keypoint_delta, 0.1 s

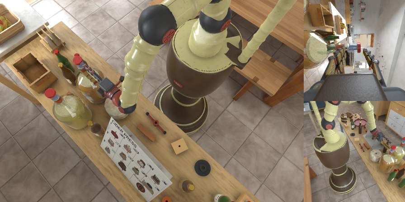R -318 828 488, -74 0 67, 0 -100 0, 62. Base. Camera 1191, 0 93 36, 100 0 0

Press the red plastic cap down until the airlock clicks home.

R497501501500504500500495500 B500500500
